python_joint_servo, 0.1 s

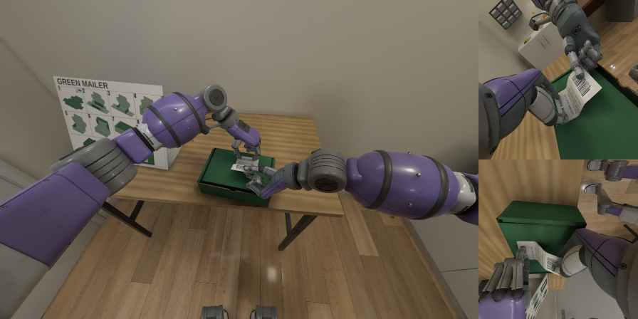R joints 85 56 -85 125 62 -34 -152, 448 -22 915, 59 79 -12, -34 11 -93, 0, tips 16 40 124, 17 51 125, 6 45 63, -10 43 55. L joints 89 18 -64 70 93 -76 -60, 527 -26 890, 0 -2 -100, 21 98 -2, 22, tips 15 -21 124, 15 -73 125, 7 -44 75, -10 -40 66. Torso joints 430. Base. Head 0 50. Camera 163 0 1308, 64 0 -76, 0 -100 0
right.servo_j([1.480, 0.984, -1.492, 2.183, 1.085, -0.591, -2.650])
right.gripper.move(0.000)
right.move_thumb(0.016, 0.040, 0.124)
right.move_index(0.017, 0.051, 0.125)
right.move_middle(0.006, 0.045, 0.063)
right.move_ring(-0.010, 0.043, 0.055)
left.servo_j([1.557, 0.308, -1.119, 1.224, 1.616, -1.319, -1.046])
left.gripper.move(0.022)
left.move_thumb(0.015, -0.021, 0.124)
left.move_index(0.015, -0.073, 0.125)
left.move_middle(0.007, -0.044, 0.075)
left.move_ring(-0.010, -0.040, 0.066)
torso.move(0.430)
base.move(0.000, 0.000, 0.000)
head.move(0.001, 0.871)

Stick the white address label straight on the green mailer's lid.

right.servo_j([1.481, 0.987, -1.489, 2.191, 1.081, -0.595, -2.644])
right.move_thumb(0.016, 0.039, 0.124)
right.move_index(0.017, 0.052, 0.125)
right.move_middle(0.006, 0.044, 0.063)
left.servo_j([1.552, 0.308, -1.119, 1.220, 1.616, -1.315, -1.052])
left.gripper.move(0.023)
left.move_ring(-0.010, -0.040, 0.067)
